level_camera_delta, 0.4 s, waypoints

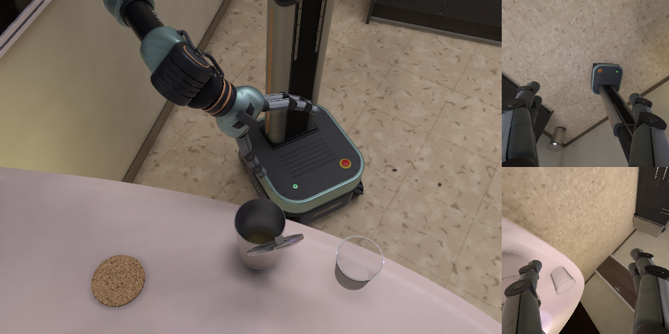R 52 664 490, 68 73 3, 59 -58 56, 126, tips 0 -75 146, 12 74 147, -12 74 147. L 630 541 973, 0 100 0, -89 0 -45, 126, tips 0 75 145, 12 -74 147, -12 -74 147. Camera 840, -1 84 54, 100 1 0

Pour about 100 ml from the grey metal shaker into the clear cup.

R526563485466518476500t500500500m500500500 L500500500500500500500
